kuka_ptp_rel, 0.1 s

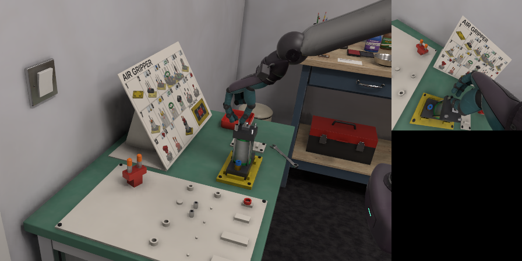R joints 15 6 14 113 -17 27 24, 513 -20 167, -2 1 -100, 98 -22 -2, 10, tips 14 35 123, 23 60 125, 6 59 124, -10 41 58, -22 41 53. Torso joints 634. Base. Camera 344 881 588, 27 -85 -46, -94 -33 6

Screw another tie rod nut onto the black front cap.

PTP_REL {A1 3.74, A2 0.45, A3 2.34, A4 -0.32, A5 8.08, A6 0.88, A7 -13.67}
GRIP(12.8)
SET_ring({ring_x 0.1, ring_y -1.0, ring_z 4.9})
SET_little({little_x -0.2, little_y 0.7, little_z 1.4})
